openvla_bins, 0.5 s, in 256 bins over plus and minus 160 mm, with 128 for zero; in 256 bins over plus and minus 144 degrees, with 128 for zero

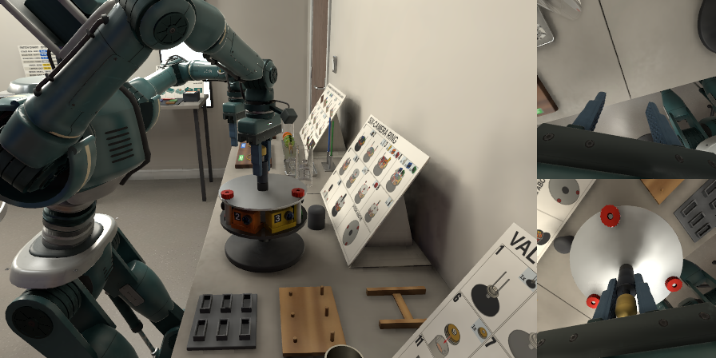R -16 -26 834, 2 93 38, -51 33 -79, 25. L -86 -124 1139, 2 93 37, -49 33 -80, 62. Base. Camera 505, -2 -93 -37

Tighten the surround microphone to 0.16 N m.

128 128 128 128 127 128 93 128 128 128 128 128 128 144 128 128 128
